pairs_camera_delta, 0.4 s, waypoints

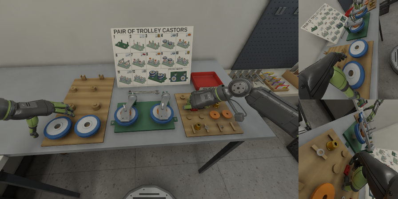R 213 45 618, -3 35 94, -100 6 -5, 24, tips 16 20 107, 17 74 108, 6 43 74, -10 41 66, -21 39 60. L -363 97 490, 0 66 75, -72 52 -46, 96, tips 15 19 119, 21 -113 120, 4 -114 121, -12 -114 117, -28 -111 97. Base. Head 0 48. Camera 490, 0 -67 -74

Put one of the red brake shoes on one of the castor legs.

R: position x=+0 y=+1 z=+2 rotation rx=+0.1 ry=+0.0 rz=+0.0 grip=-6 thumb thumb_x=+1 thumb_y=+4 thumb_z=+0 index index_x=+0 index_y=-5 index_z=+0 middle middle_x=+0 middle_y=+0 middle_z=+0 ring ring_x=+0 ring_y=+0 ring_z=+0 little little_x=+0 little_y=+0 little_z=-1 | L: position x=+0 y=+0 z=+0 thumb thumb_x=+0 thumb_y=+0 thumb_z=+0 middle middle_x=+0 middle_y=+0 middle_z=+0 little little_x=+0 little_y=+0 little_z=+0 | base forward=+0 left=+0 turn_left=+0.0 | head pan=+0.2 tilt=-0.1
